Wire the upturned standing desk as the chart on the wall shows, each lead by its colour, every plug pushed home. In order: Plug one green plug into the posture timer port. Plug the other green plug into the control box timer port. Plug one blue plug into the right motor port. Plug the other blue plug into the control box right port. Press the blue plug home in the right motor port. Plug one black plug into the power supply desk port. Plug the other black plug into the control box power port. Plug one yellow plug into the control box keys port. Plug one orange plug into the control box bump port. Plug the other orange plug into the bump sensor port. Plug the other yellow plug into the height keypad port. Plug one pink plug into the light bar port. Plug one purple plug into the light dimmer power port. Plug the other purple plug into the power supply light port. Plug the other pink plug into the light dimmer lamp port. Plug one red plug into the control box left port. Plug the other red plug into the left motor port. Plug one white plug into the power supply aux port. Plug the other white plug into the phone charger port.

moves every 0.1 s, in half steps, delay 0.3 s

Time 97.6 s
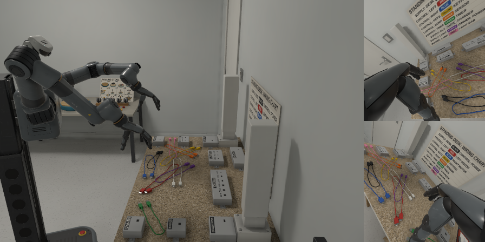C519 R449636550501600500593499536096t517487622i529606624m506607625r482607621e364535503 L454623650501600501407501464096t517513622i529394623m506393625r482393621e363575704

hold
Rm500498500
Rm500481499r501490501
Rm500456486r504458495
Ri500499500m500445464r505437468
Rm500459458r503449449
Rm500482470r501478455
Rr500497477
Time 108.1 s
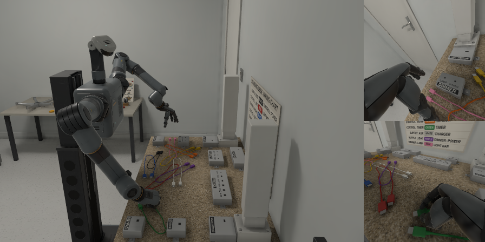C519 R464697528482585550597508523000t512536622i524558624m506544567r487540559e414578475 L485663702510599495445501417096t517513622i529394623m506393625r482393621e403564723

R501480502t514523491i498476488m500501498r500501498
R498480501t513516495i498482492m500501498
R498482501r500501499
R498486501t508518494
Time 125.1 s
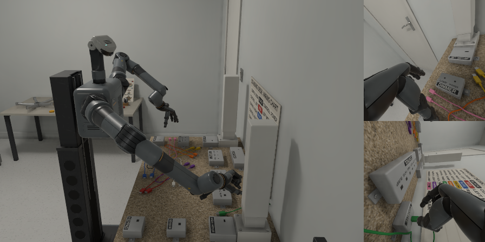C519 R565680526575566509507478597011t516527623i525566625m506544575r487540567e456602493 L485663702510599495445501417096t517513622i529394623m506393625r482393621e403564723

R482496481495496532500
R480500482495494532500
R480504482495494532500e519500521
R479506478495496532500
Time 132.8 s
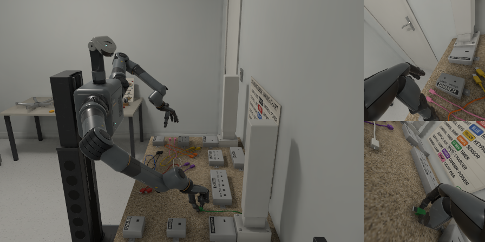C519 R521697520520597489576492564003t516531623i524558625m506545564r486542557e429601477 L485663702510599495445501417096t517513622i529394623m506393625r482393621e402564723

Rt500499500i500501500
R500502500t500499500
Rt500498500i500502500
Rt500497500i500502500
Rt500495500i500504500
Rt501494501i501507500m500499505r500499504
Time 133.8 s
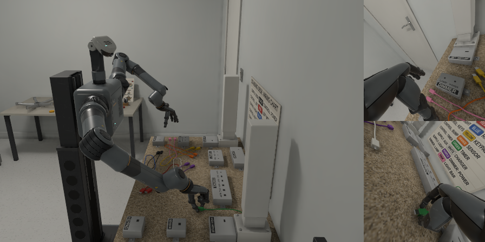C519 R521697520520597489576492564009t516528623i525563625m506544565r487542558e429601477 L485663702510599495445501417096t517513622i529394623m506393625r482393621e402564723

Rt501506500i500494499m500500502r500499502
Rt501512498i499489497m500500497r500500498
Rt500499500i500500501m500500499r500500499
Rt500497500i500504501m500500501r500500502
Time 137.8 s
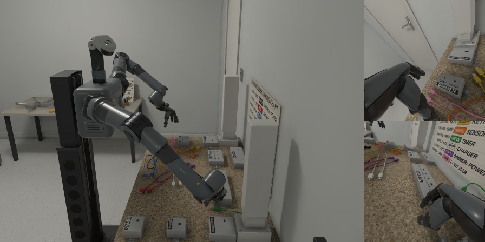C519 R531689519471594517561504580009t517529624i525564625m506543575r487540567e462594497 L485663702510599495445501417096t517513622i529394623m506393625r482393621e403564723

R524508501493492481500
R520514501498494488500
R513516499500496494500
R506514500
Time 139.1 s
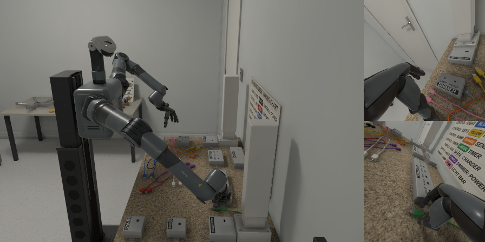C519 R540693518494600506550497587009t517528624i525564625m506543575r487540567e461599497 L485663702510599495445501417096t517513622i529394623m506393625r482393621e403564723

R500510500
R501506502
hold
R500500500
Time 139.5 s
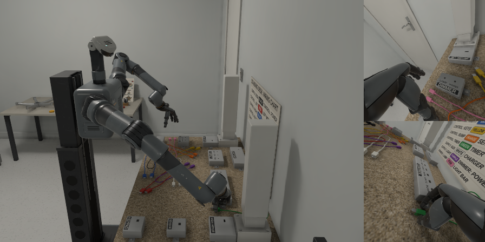C519 R540696518494600506550498587009t517528624i525564625m506543575r487540567e462602498 L485663702510599495445501417096t517513622i529394623m506393625r482393621e403564723

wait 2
Rt500506500i499494500
hold
Rt500506500i499493500
Rt500506500i499493500
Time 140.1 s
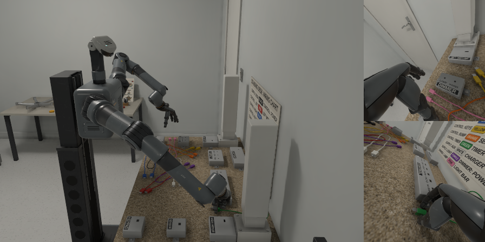C519 R540697518494600506550497587009t517528624i525564625m506543575r487540567e462602498 L485663702510599495445501417096t517513622i529394623m506393625r482393621e403564723

Rt500503499i499496499
Rt501506498i500494497m500500497r500500497
hold
Rt501509498i499491498m500500497r500500497
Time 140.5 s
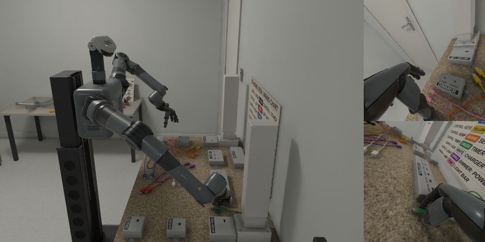C519 R540697518495600506550497587001t517533624i524558626m506543575r487540567e462602498 L485663702510599495445501417096t517513622i529394623m506393625r482393621e403564723

Ri499491498m500500497r500500497
hold
Rt502508498m500500497r500500497
R498500501
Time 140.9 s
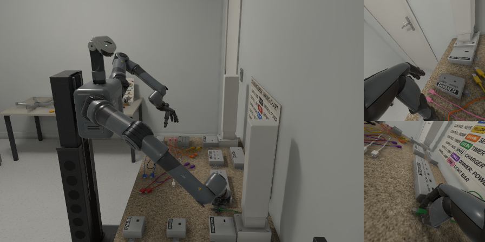C519 R540697518494600506550498587000t516534624i524558626m506544572r487540563e462602498 L485663702510599495445501417096t517513622i529394623m506393625r482393621e403564723

R494496500
R489492500500506500500m500501498r500501499
R484492502500514500500
R477494502500520500500
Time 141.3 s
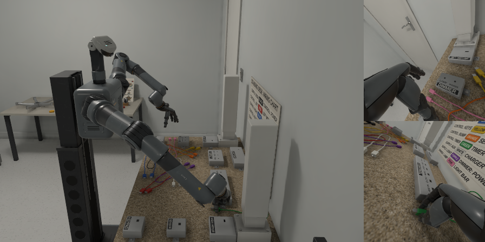C519 R540697518494600506550498587000t516534624i524557626m506544568r487540560e462602498 L485663702510599495445501417096t517513622i529394623m506393625r482393621e403564723

R475496501500524500500
R473498502500530500500
R472500504500532500500
R471500503500532500500
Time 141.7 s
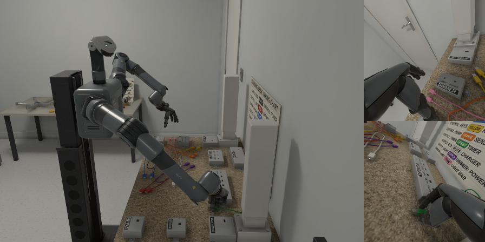C519 R536696519495600506559498581000t516534624i524557626m506545567r487541559e458598494 L485663702510599495445501417096t517513622i529394623m506393625r482393621e403564723

R471500503500532500500
R473502502500528500500
R475506501500522500500
R480508499500516500500
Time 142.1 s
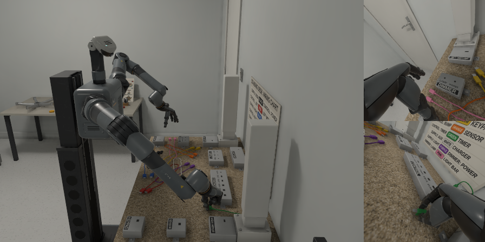C519 R531696520497600507576498564000t516534624i524557626m506545567r487541559e450593487 L485663702510599495445501417096t517513622i529394623m506393625r482393621e403564723

R487508501
R492508501503502503500t503508498
R497504499507500506500
R499504498511500511500
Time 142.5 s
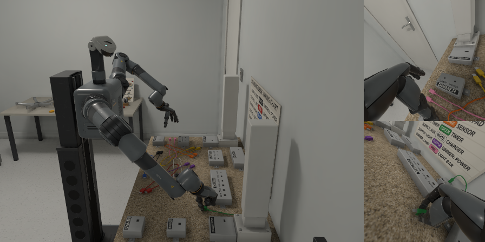C519 R526697520498600507585498553000t516534624i524557626m506545567r487541559e445591483 L485663702510599495445501417096t517513622i529394623m506393625r482393621e403564723

R501504497515500516500
R503504497517500517500
R503504497517500517500
R501506497517500517500
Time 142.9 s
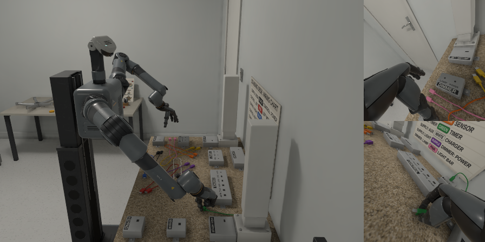C519 R525697520494599512586499552000t516534624i524557626m506545567r487541559e445592484 L485663702510599495445501417096t517513622i529394623m506393625r482393621e403564723

R501506497517500517500
R501508497517500517500
R501508497517500517500
R499508498517498517500
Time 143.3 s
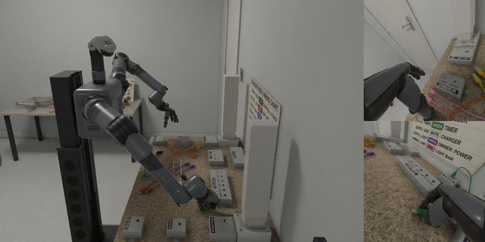C519 R526697520482595525586503552000t516534624i524557626m506545567r487541559e450593487 L485663702510599495445501417096t517513622i529394623m506393625r482393621e403564723

R500508500517500515500
R500508500513500512500
R498508501511500511500
hold
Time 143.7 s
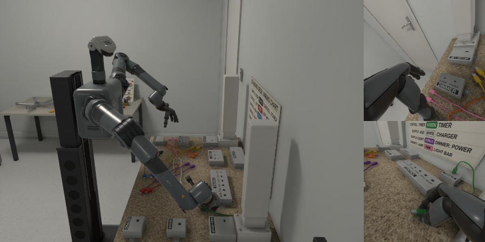C519 R526697520471589536585506552000t516534624i524557626m506545567r487541559e455597491 L485663702510599495445501417096t517513622i529394623m506393625r482393621e403564723

hold
hold
R498498501t504511497i499488495m500499501
R498488501t505522492i498477489r500500501
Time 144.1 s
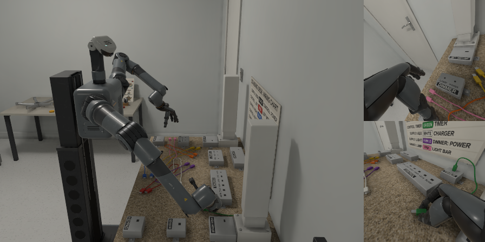C519 R526697520465583543585508553000t516534624i524557626m506545567r487541559e457601493 L485663702510599495445501417096t517513622i529394623m506393625r482393621e403564723

R501474504t506533485i497467481r500501500
R505462507t507538482i497464478m500501498r500501499e492480490
R511452513500502500500m500500497r500501498
R514448520497506499500t511536482m500500497r500501498
R517452528490510491500t514535482m500501498r500501498
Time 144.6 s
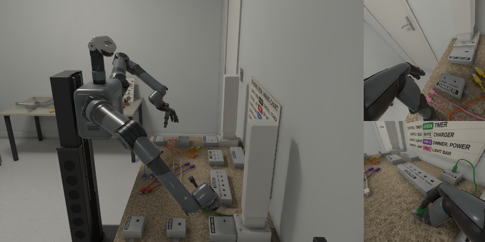C519 R526694520465583543585508553000t515535624i524556625m506544567r487541560e456599492 L485663702510599495445501417096t517513622i529394623m506393625r482393621e402564723

R515456528483514483500
R510464526478514481500
R507474525475514480500
R509480522475514480500
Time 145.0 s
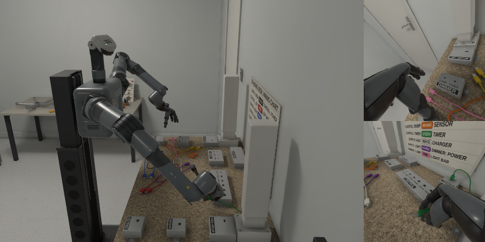C519 R529684524469586541587508549000t510538623i524555625m506544564r486543557e454591490 L485664702510599495445501417096t517513622i529394623m506393625r482393621e403564723

R510482520476514481500t516534483i497465478
R510484520476512481500
R508486521476512481500
R509488522474512482500t517535482
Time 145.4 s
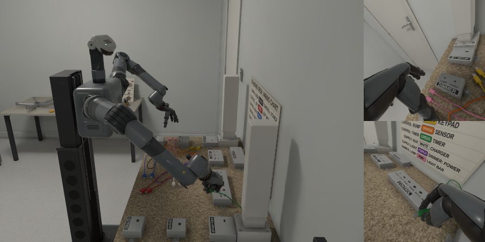C519 R531679529484594529592503539000t510538623i524555625m506545564r486543557e449581487 L485663702510599495445501417096t517513622i529394623m506393625r482393621e403564723

R510490522474512482500
R508492521473512485500e530458540
R506492521473514485500
R505492519473514485500e530476540
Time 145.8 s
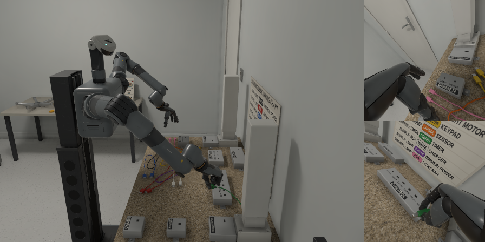C519 R535676533501600510596496529000t511538623i524555625m506545564r486543557e451573490 L485663702510599495445501417096t517513622i529394623m506393625r482393621e403564723

R507494519473514485500t517535482i498464477e532486539
R508498521471514486500e535498540
R510496522471512486500e537506539
R510498522470514488500e536514538
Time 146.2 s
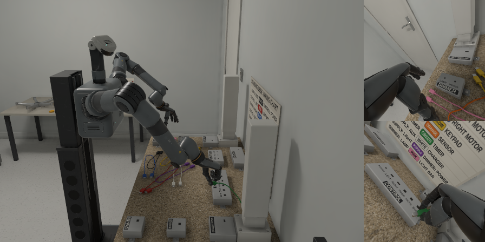C519 R537675536512599492597490522000t512537623i524555625m506545564r486543557e457565498 L485663702510599495445501417096t517513622i529394623m506393625r482393621e403564723

R510498522470514488500e537522539
R509502522472514487500e537530539
R511500524472514487500e535536540
R510502522470514488500e534542543
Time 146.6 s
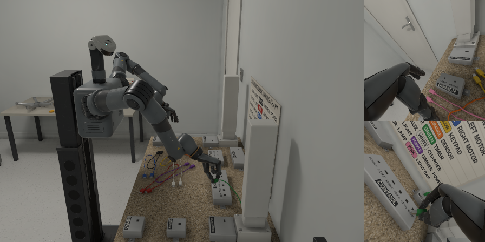C519 R540674540520592468598483514000t516535624i524556625m506545564r486543557e464566506 L485663702510599495445501417096t517513622i529394623m506393625r482393621e403564723

R510502522470514490500e532548543
R511500524472516489500e530550544
R511502524470516490500e528556545
R514504525470516490500e523562549 Le503498501
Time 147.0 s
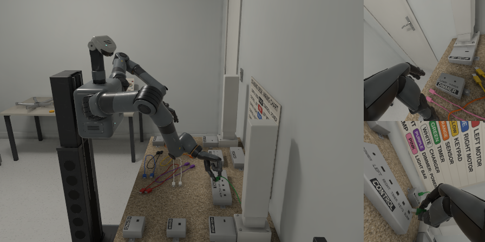C519 R542674543523581446597478508000t517535624i524556625m506545564r486543557e472574514 L485663702510599495445501417096t517513622i529394623m506393625r482393621e403564723

R515508527471516492500e521564554
R515510527471516492500
R516506526471516492500
R519512527474518495500
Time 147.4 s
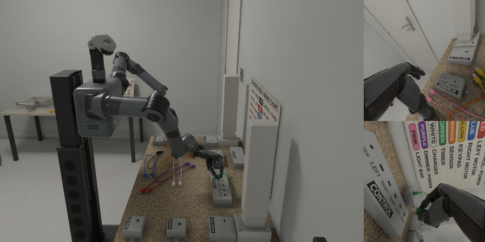C519 R545674547521568430596473503000t518535624i524556625m506545564r486543557e478585524 L485663702510599495445501417096t517513622i529394623m506393625r482393621e403564723

R522520528479518495500
R519526527488512496500 L500500500
R515528522
R509526512
